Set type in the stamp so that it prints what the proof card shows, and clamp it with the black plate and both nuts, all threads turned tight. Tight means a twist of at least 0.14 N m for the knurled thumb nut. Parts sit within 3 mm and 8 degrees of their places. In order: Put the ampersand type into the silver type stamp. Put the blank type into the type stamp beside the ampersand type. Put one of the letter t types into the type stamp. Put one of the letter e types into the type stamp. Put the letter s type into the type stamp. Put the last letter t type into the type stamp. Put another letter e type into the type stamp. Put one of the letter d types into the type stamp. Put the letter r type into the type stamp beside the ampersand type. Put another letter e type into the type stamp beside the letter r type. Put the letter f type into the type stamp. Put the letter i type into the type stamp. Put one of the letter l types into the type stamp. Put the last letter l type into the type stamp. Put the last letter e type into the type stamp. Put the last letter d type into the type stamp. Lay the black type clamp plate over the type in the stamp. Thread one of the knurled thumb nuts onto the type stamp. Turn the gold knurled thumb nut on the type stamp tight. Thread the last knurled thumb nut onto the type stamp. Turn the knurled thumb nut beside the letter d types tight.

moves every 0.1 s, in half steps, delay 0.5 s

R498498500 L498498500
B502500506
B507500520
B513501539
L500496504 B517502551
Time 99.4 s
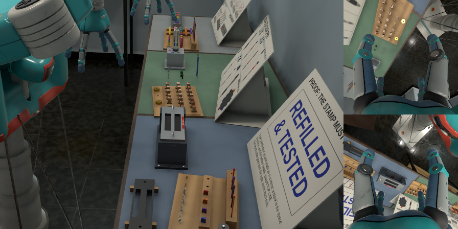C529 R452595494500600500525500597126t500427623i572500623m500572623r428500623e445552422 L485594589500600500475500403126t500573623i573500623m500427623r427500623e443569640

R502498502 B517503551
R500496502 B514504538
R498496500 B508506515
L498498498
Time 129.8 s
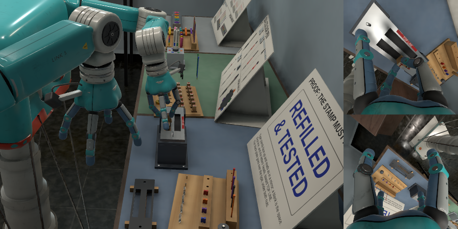C529 R467606417500600500508500600126t500427623i572500623m500572623r428500623e422566362 L500640502524597493597476500007t500510623i584500618m500489623r416500618e483597578

L505502497499502524500
L507502495499500526500
L507500495500500520500
L503500496500500512500
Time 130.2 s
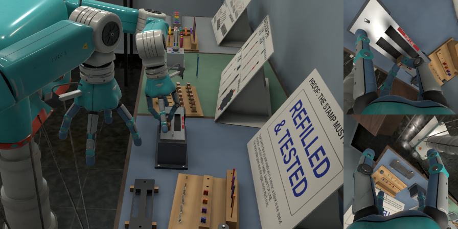C529 R467606417500600500508500600126t500427623i572500623m500572623r428500623e422566362 L499641501520598493598480501007t500510623i584500618m500489623r416500618e483598577

hold
L500496500
hold
hold
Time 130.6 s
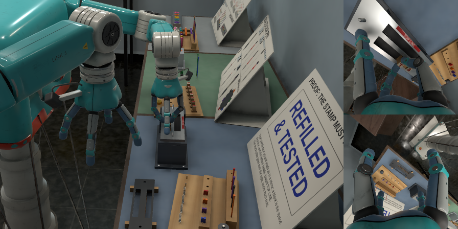C529 R467606417500600500508500600126t500427623i572500623m500572623r428500623e422566362 L500642500502600493600498500007t500510623i584500618m500489623r416500618e483599574

hold
Lt500493496m500511494
L498496500500500498500t500498499m500504498
Lt500501500m500499500
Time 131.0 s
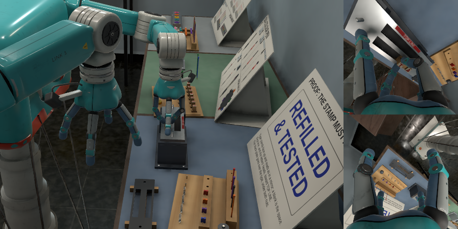C529 R467606417500600500508500600126t500427623i572500623m500572623r428500623e422566362 L501642500500600493600500500007t500510623i584500618m500489623r416500618e483599574

L498496500500500498500t500502500m500498500
L498496500501500496500t500503500m500497500
L498494500
L498490502i501500499r499500499
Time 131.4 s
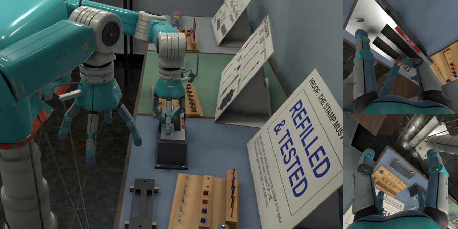C529 R467606417500600500508500600126t500427623i572500623m500572623r428500623e422566362 L501642500500600493600500500007t500510623i584500618m500489623r416500618e483599574

L500486502i506500496r494500496
L500482500i508500494r492500494
L499478504500502502500i507500495r493500495
L502472523500506502500
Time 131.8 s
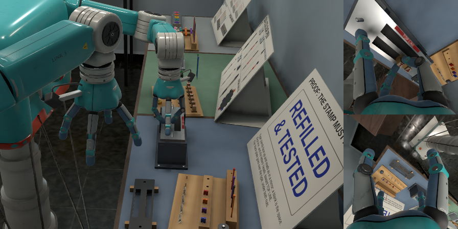C529 R467606417500600500508500600126t500427623i572500623m500572623r428500623e422566362 L501642500503600493600497500014t500513623i584500618m500486624r416500618e483599574

L510468545500514500500i507500494r493500494
L516474566503540496500
L521484581503568494500
L522490586503586496500
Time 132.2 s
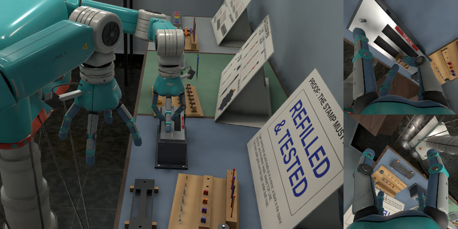C529 R467606417500600500508500600126t500427623i572500623m500572623r428500623e422566362 L501640500502600493600498500015t500514623i588500616m500485624r412500615e483598574

L521492583503592496500r497500497
L519494581503592494500i503500497r497500497
L520496579503592494500
L520498579505592497500i503500497r498500498
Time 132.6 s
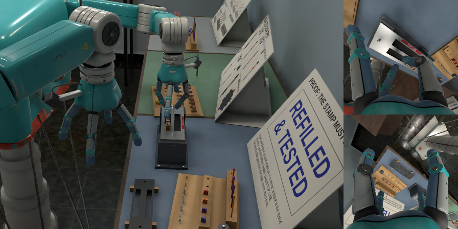C529 R467606417500600500508500600126t500427623i572500623m500572623r428500623e422566362 L504634514502600494596496471015t500514623i593500612m500485624r407500611e483594585

L522498579505594497500i502500498
L522498579503594496500i502500498r498500498
L520498579503592496500r498500498
L520498579502592498500i504500496r498500498
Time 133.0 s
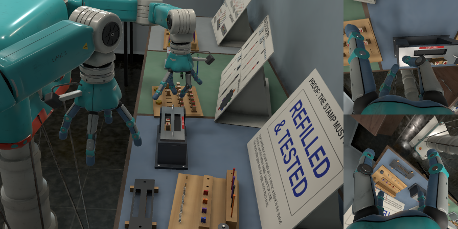C529 R467606417500600500508500600126t500427623i572500623m500572623r428500623e422566362 L509634532501600495555495417015t500514623i593500611m500485624r407500611e479591600

L520498579502592498500r498500498
L520500577503592496500r498500498
L520506577504594499500
L518518575504594499500
